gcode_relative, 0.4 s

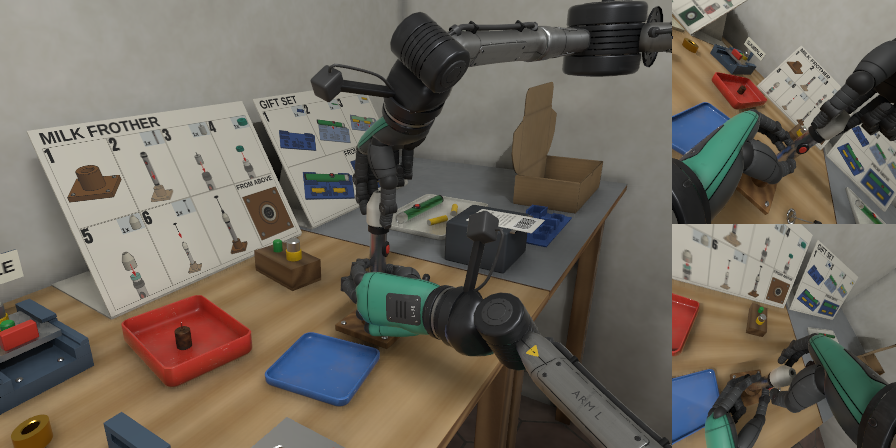R 530 31 172, 0 0 -100, 79 -62 0, 40, tips 15 19 124, 23 74 125, 6 75 125, -10 40 66, -22 39 60. L 528 38 89, 63 -76 -17, -77 -64 0, 17, tips 15 -28 124, 24 -60 126, 6 -61 125, -10 -43 56, -22 -41 51. Base. Camera 196 570 383, 56 -75 -34, -81 -59 -2

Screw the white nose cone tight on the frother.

T1 G91 G1 X0.4 Y0.1 Z-0.2 A0.3 B-0.1 C37.1 S40.7
T2 G91 G1 X0.0 Y0.0 Z0.0 A0.0 B0.0 C0.0 S1.5
